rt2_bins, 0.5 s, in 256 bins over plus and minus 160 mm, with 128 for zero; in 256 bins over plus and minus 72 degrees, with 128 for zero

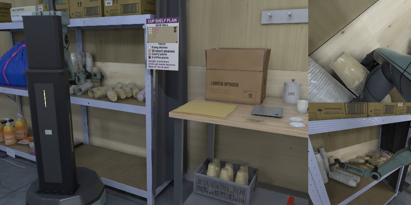R 931 28 950, 90 36 -26, 37 -93 1, 92, tips 13 -1 148, 27 107 150, 5 112 150, -15 113 145. Base. Camera -1814 -899 1326, 97 11 -23, 11 -99 -1

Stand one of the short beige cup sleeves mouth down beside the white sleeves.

0 128 128 128 128 128 128 75 129 134 128 128 116 130 128 122 128 128 122 129 128 128 128
